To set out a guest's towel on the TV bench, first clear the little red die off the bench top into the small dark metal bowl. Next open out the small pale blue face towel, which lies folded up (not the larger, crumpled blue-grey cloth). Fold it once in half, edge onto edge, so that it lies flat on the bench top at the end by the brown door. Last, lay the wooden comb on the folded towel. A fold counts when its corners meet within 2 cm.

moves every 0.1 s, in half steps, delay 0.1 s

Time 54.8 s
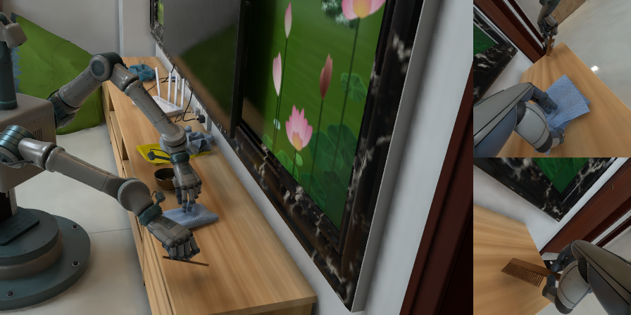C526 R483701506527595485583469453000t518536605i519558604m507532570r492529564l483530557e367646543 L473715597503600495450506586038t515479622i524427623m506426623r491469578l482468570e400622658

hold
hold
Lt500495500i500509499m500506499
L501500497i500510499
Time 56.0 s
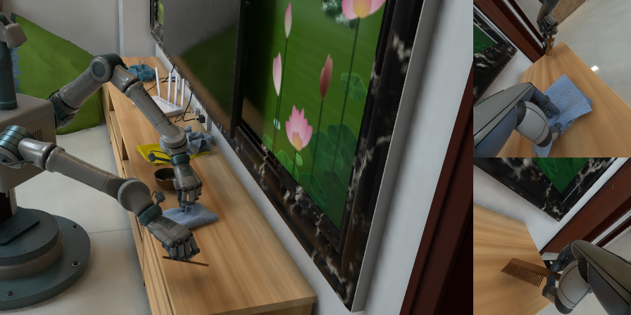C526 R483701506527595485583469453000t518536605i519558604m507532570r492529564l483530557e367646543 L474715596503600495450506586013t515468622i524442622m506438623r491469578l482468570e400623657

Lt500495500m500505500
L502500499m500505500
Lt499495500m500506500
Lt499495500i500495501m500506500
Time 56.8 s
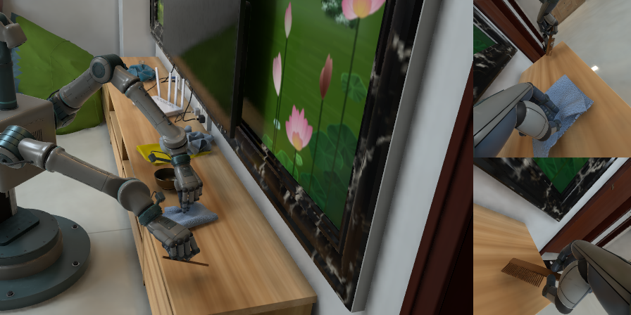C526 R483701506527595485583469453000t518536605i519558604m507532570r492529564l483530557e367646543 L474715596503600495450506586006t515462623i524436623m507446625r491469578l482468570e401623656

Lt501486494i499506499m499509495r500501497l501500498
Lt502480491i498509498m498513493r500501496l501501496
Lt502478490i499509498m498514493r500501496l502501496
Lr500501496l502501496
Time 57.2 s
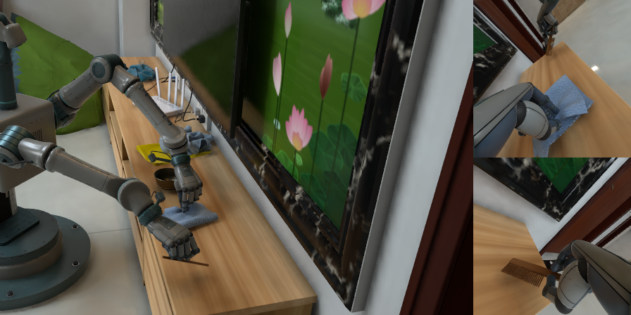C526 R483701506527595485583469453000t518536605i519558604m507532570r492529564l483530557e367646543 L474715596503600495450506586003t515461623i523439622m504447624r491470576l482469567e401623656

Lr500501496l501500496
Lr500501496l501501496
Lr500501496l501501496
L501492497r500501496l501500497
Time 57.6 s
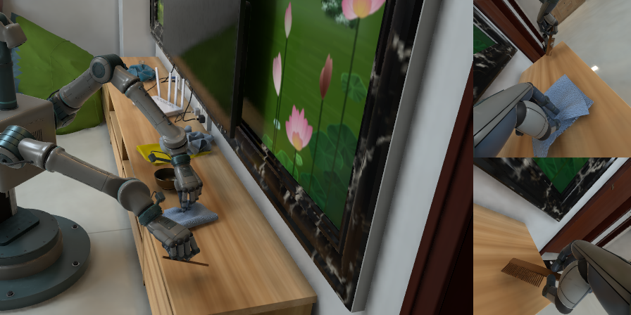C526 R483701506527595485583469453000t518536605i519558604m507532570r492529564l483530557e367646543 L474715596503600495450506586001t515461623i524440622m501448624r492471571l484470562e401623656

L501480494r500501496l500500498
L504472495r500501496l500500498
L504472495498500501500r500500496l500499498
L501474494
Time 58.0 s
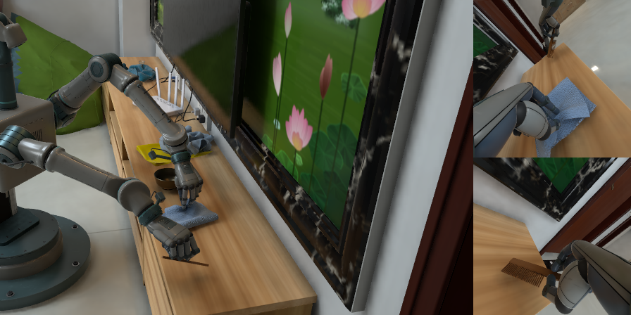C526 R483701506527595485583469453000t518536605i519558604m507532570r492529564l483530557e367646543 L475711595503600495450506586001t515460623i524440622m501448624r492472567l484470558e399621656

L502476496r500500497
L502484496r500500497
L502494499
hold
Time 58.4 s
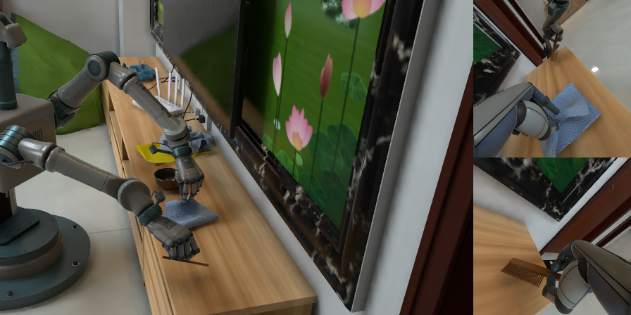C526 R483701506527595485583469453000t518536605i519558604m507532570r492529564l483530557e367646543 L475706594503600494450506586001t515460623i524440622m501448624r492472565l483469556e398621655

Lr500499498
hold
L501488490501500494500
L505470478501500487500
L509458466501500483500
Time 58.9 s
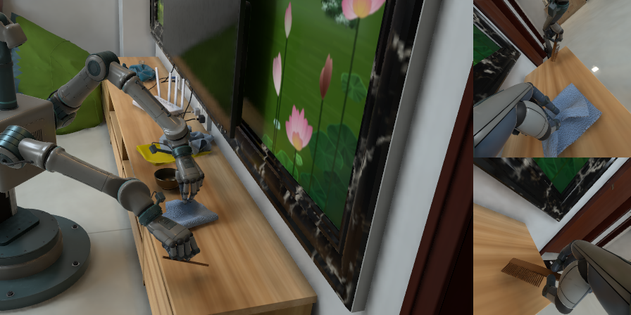C526 R483701506526595485583469453000t518536605i519558604m507532570r492529564l483530557e367646543 L475705593506600495450507586001t515460623i524440622m501448624r492471564l483469556e396619654

L514458458502502480500
L522464453500502481500
L527470453497502483500
L531480452496502486500
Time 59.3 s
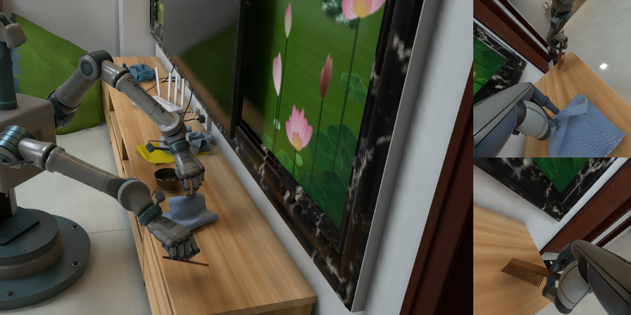C526 R483701506527595485583469453000t518536605i519558604m507532570r492529564l483530557e367646543 L480696584519598495452514587001t515460623i524440622m501448624r492471564l483469556e394620648

L533488451494502487500
L536500449493502488500e520534471
L536510452492500491500e525540472
L534520453491500494500e531546481
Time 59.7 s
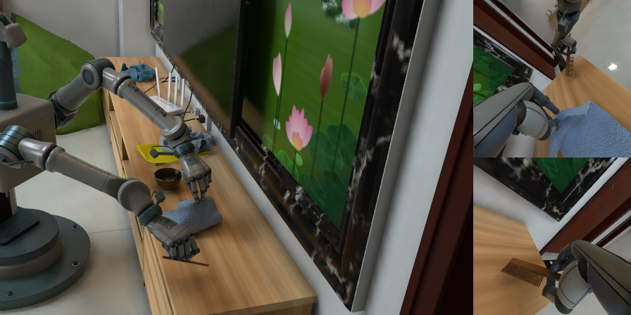C526 R483701506527595485583469453000t518536605i519558604m507532570r492529564l483530557e367646543 L488694572528596490455522587001t515460623i524440622m501448624r492471564l483469556e398628642

L533528455490500495500e534552486
L531532462490498495500
L526532470490498495500
L520532476
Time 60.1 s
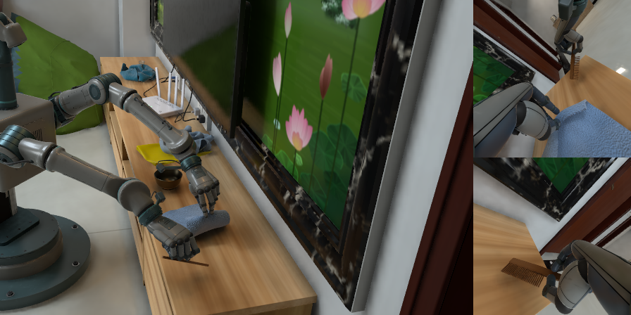C526 R483701506526595485583469453000t518536605i519558604m507532570r492529564l483530557e367646543 L494700563531594484456529585001t515460623i524440622m501448624r492471564l483469556e405639639

L516532480494500499500
L513532483493500500500
L512534485493498500500
L511532488494498499500
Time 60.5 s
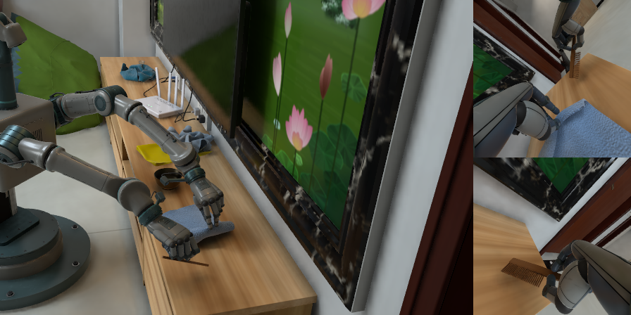C526 R483701506527595485583469453000t518536605i519558604m507532570r492529564l483530557e367646543 L498707558532593480456533583001t515460622i524440622m501448624r492471564l483469556e408648638

L510528489
L507518493497500499500
hold
hold
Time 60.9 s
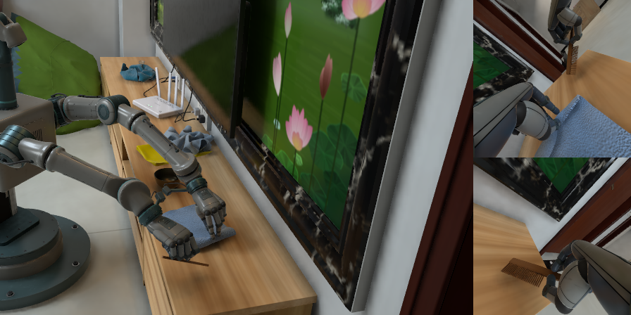C526 R483701506526595485583469453000t518536605i519558604m507532570r492529564l483530557e367646543 L499712556532592478456536582001t515460622i524440622m501448624r492471564l483469556e410652637

hold
hold
Lt502484493i499504499m504510495r500500501l500500502
Lt501498497i499498500m505497498r500501505l501501506
Lt500512499i500492500m503485499r499499510l500499511
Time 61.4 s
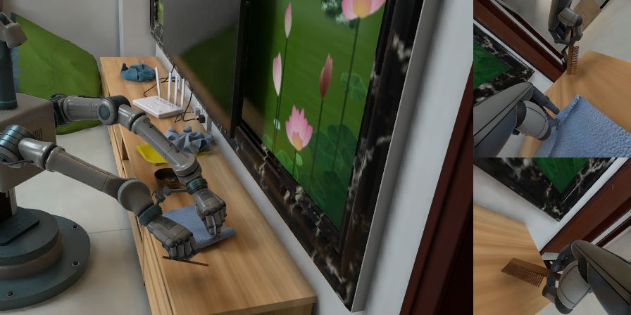C526 R483701506527595485583469453000t518536605i519558604m507532570r492529564l483530557e367646543 L499712556532592477456536582003t516460622i523439623m505446624r492471567l483469558e410652637

Lt499515500i500491500m501482499r499499507l499499511
Lt499515501m501486499r499499505l499498508
Lt499507500m501495499r500499503l499499505
Lt500502500r500499502l500499502
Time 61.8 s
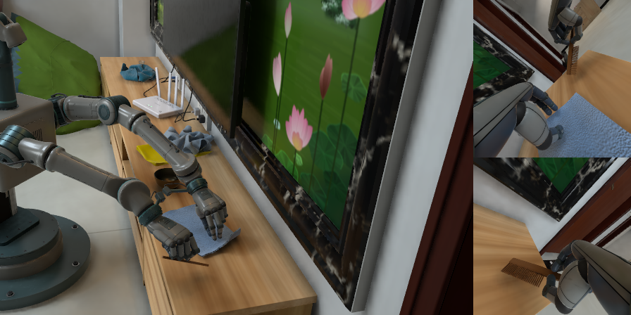C526 R483701506527595485583469453000t518536605i519558604m507532570r492529564l483530557e367646543 L499712556532592477456536582031t515475622i523430623m507429623r491470577l482468569e410652637

Lm500501500r500499501l500499502
hold
hold
L490480514501500506500
L480462532506500513500
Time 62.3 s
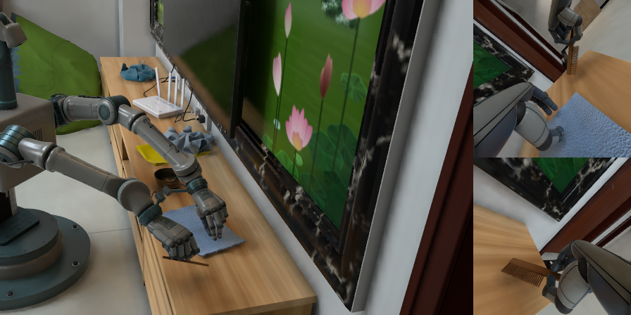C526 R483701506526595485583469453000t518536605i519558604m507532570r492529564l483530557e367646543 L498711557530593478455534582031t515475622i523430623m507430623r491469578l482467570e409650638

L467462553510498515500
L453478572512496519500
L445486582510496520500
L444490587511496521500e461428532
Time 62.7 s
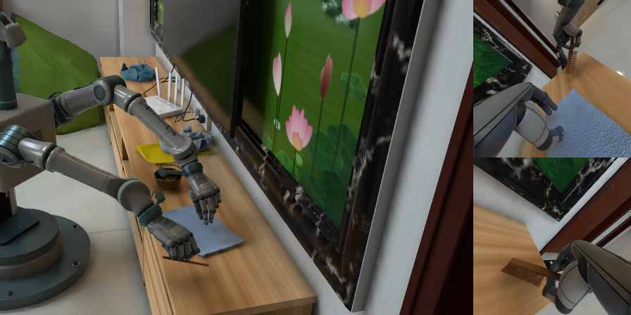C526 R483701506527595485583469453000t518536605i519558604m507532570r492529564l483530557e367646543 L489705572519597485449523583031t515475622i523430623m507430623r491469578l482467570e404632645

L445498586513496520500
L447502585511496517500
L452508577510496515500
L459514566507496512500
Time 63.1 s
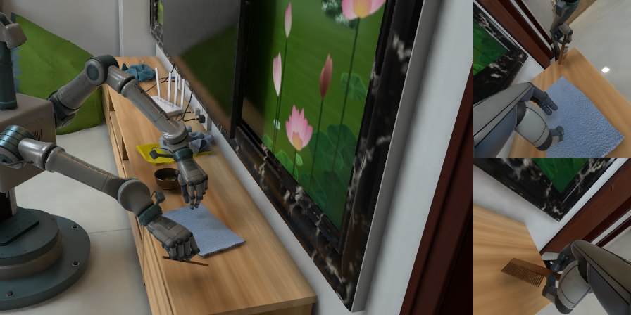C526 R483701506527595485583469453000t518536605i519558604m507532570r492529564l483530557e367646543 L477705591507599493444510582031t515475622i523430623m507430623r491469578l482467570e396620652

L471514549505498508500
L481510533504498507500
L491504515
hold
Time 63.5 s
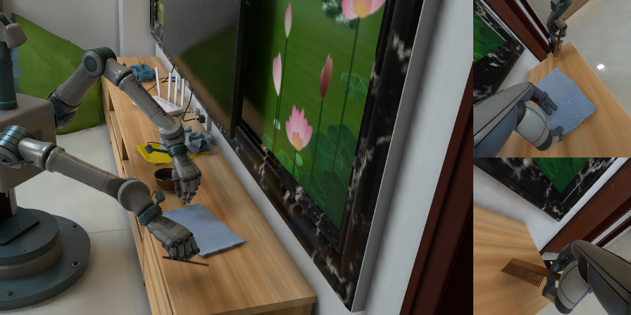C526 R483701506527595485583469453000t518536605i519558604m507532570r492529564l483530557e367646543 L472707598503600495442505582031t515475622i523430623m507430623r491469578l482467570e394617656

hold
hold
L502516499t500497500i500502500m500502500
L503530498
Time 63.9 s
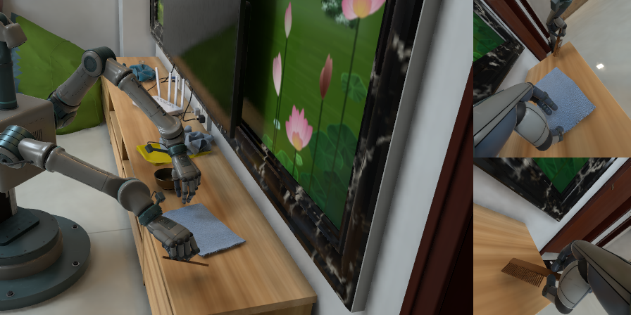C526 R483701506527595485583469453000t518536605i519558604m507532570r492529564l483530557e367646543 L473708598503600496442505582030t515475622i523430623m507431623r491469578l482467570e395618656

L502532496t499500500i500500501m500499500
L502526496t500495499i500501500m500502500r500500499l501500500
L502516499t500499500m500501500r500500499l500500501
L500506500t501494498i500504499m500503499l501500500
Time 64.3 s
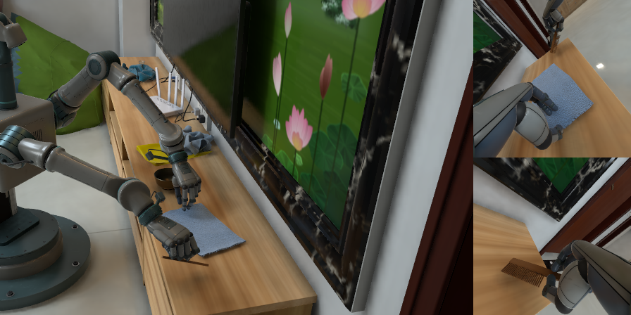C526 R483701506526595485583469453000t518536605i519558604m507532570r492529564l483530557e367646543 L473714598503600496442505582024t515471621i523432623m507432623r491469578l482467570e398621656

Lt500501500i500501500m500500501r499500500l500500501
Lt500502501m500500501r499500500
Lr500500499
L500504500r501500500
L500508500
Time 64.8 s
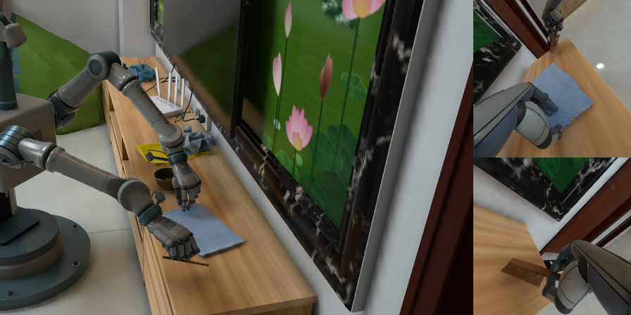C526 R483701506527595485583469453000t518536605i519558604m507532570r492529564l483530557e367646543 L473714598503600496442505582025t515472622i523433623m507433623r491469578l481468570e398621656

L500512500
L500512500
L500512500
L500512500
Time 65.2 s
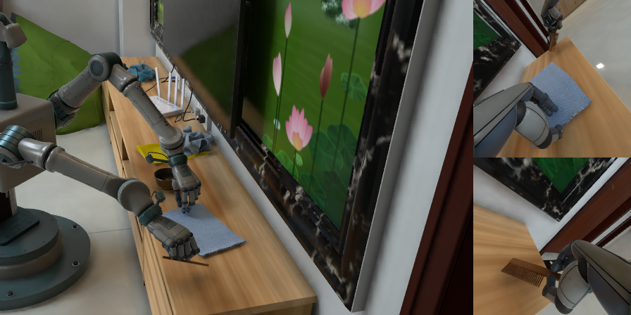C526 R483701506527595485583469453000t518536605i519558604m507532570r492529564l483530557e367646543 L473717598503600496443505582025t515472622i523433623m507433623r492469579l482468571e400622657

L500512500
L500500500m500499500
hold
hold
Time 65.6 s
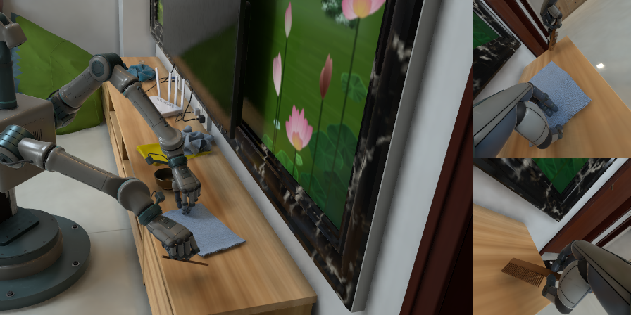C526 R483701506527595485583469453000t518536605i519558604m507532570r492529564l483530557e367646543 L473717598503600496443505582025t515472622i523433623m507433623r492469579l482468571e400622657

hold
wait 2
Lt500495500i500504500m500505500
L500502500
L500504500t500495500i500504500m500506500
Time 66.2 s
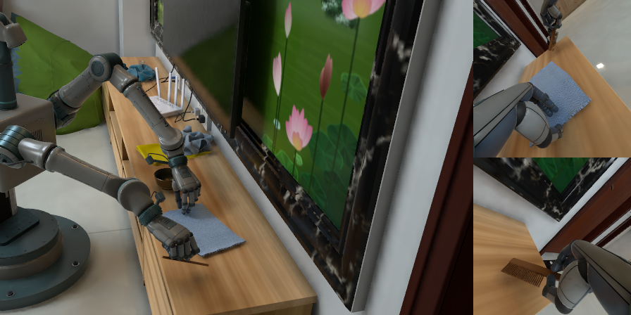C526 R483701506527595485583469453000t518536605i519558604m507532570r492529564l483530557e367646543 L473717598503600496442505582018t515469622i523436623m507436623r492469579l482468571e400622657

Lt500495500i500504500m500506500
Lt500495500i500504500m500506500
L498506501i500504499m500506499
Lt500494499i500504499m500507499
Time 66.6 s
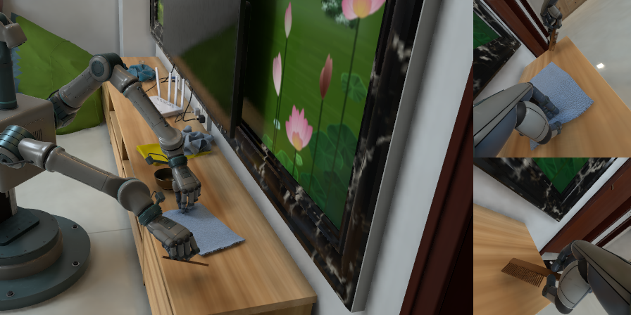C526 R483701506527595485583469453000t518536605i519558604m507532570r492529564l483530557e367646543 L473717598503600495442506582010t515465623i524441622m507441623r492469579l482468571e400622657

Lt500494499m500504499
Lt500494499i500499500m499500500
L500506500t500499499
hold
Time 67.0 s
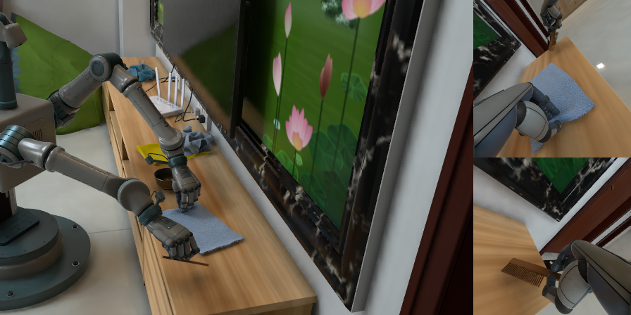C526 R483701506527595485583469453000t518536605i519558604m507532570r492529564l483530557e367646543 L473717598503600495443505582007t515464623i524441622m506442623r492469579l482468571e400622657

hold
Lt500498499i500495501m500501500
Lt501491497i500498500m500504498r500501498l501500499
Lt502484494i499503499m500507497r500501496l501501496
Lt502481492i499507498m500509496l502501496
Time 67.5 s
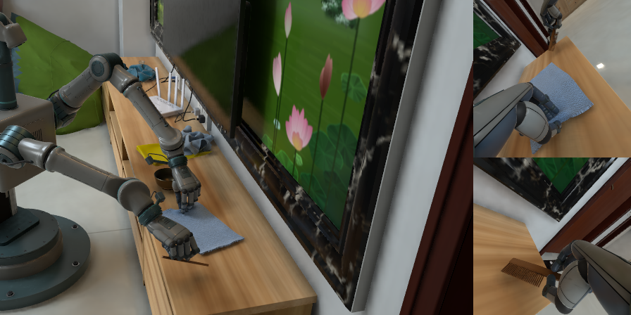C526 R483701506527595485583469453000t518536605i519558604m507532570r492529564l483530557e367646543 L473717598503600496443505582006t516462621i523439622m506444622r492469578l482468570e400622657

Li499505499r500501496l502501496
Lr500501496l502501496
Lt501486494r500501496l501501496
Lr500501496l501501496
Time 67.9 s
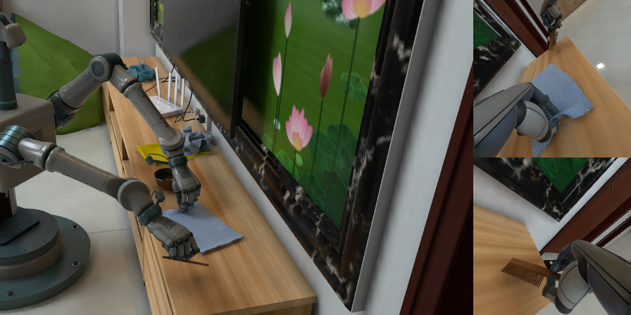C526 R483701506527595485583469453000t518536605i519558604m507532570r492529564l483530557e367646543 L473717598503600496443505582002t516459621i523441622m507444622r492470573l484469564e400622657

Lr500501496l501500496
L500500500t501485494r500501496
L504486495r500501496l500500498
L508472490500498500500i500504499r500501496l500500498
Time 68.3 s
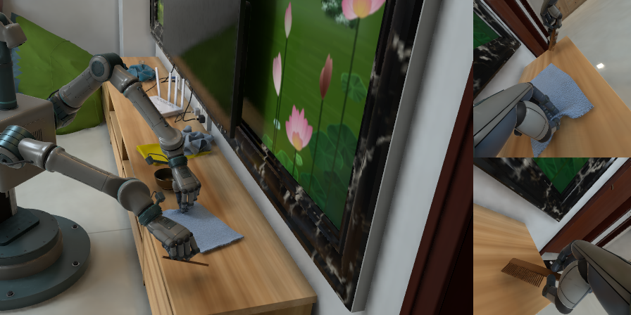C526 R483701506527595485583469453000t518536605i519558604m507532570r492529564l483530557e367646543 L473717598503600496443505582001t516459621i523441622m507444622r492471569l484470559e399622656

L510462486499498498500r500500496
L510464486m499509496l500499499
L508472490i499505499
L505480492499500498500r499500497
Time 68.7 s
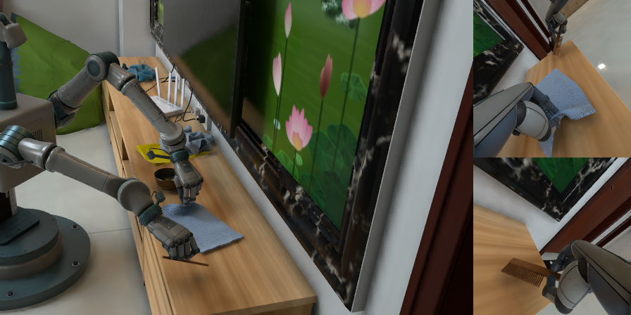C526 R483701506527595485583469453000t518536605i519558604m507532570r492529564l483530557e367646543 L475709595504600495442506581001t516458621i523441622m507444622r492472566l483469557e397620653

L502490496
Lt501484493i499506498m498510496r500499498
hold
Lm499510496
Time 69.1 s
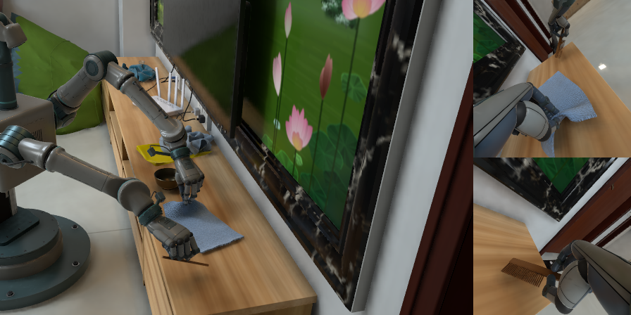C526 R483701506527595485583469453000t518536605i519558604m507532570r492529564l483530557e367646543 L476707594504600495442507581000t516458621i523442622m506444623r492471564l483469556e396620653

Lm500510496
L500500500
L502498499
L510490486496500498500
L522478472492500495500
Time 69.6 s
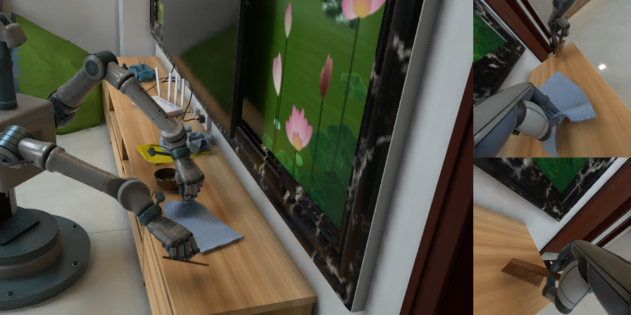C526 R483701506527595485583469453000t518536605i519558604m507532570r492529564l483530557e367646543 L476707594504600494442507581000t517458621i523441622m506445623r492471564l483469556e397620653

L532470461490500495500
L535468454489500493500
L539472450487500491500
L541482448487500491500
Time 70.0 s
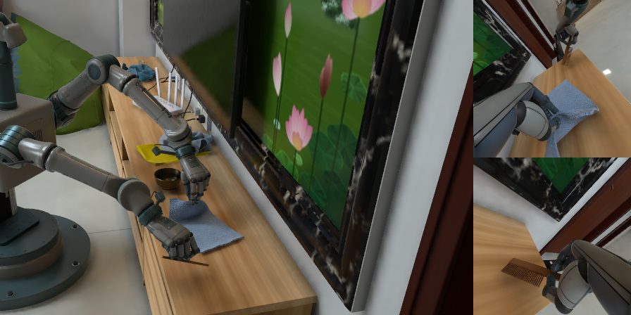C526 R483701506526595485583469453000t518536605i519558604m507532570r492529564l483530557e367646543 L483701584509599487443516580000t517458621i523441622m506445623r492471564l483469556e400625651

L543496447487500491500
L543510447489500490500
L542520450489500490500
L539526452490500492500
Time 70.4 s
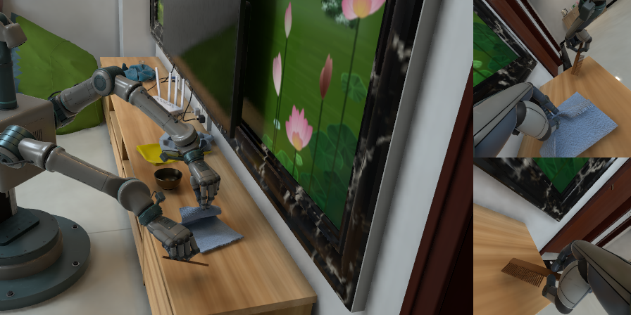C526 R483701506527595484583469453000t518536605i519558604m507532570r492529564l483530557e367646543 L493700572515597479444526579000t517458621i523441622m506445623r492471564l483469556e407636646

L531528462491498494500
L522528472492498495500
L518526479494500494500
L514528484495500496500
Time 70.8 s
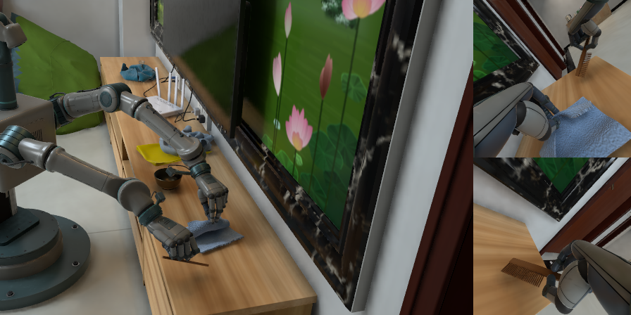C526 R483701506527595484583469453000t518536605i519558604m507532570r492529564l483530557e367646543 L499706564518595473445533577000t517458621i523441622m506445623r492471564l483469556e411647643

L511526488
L510524489496500498500
L505514492
hold
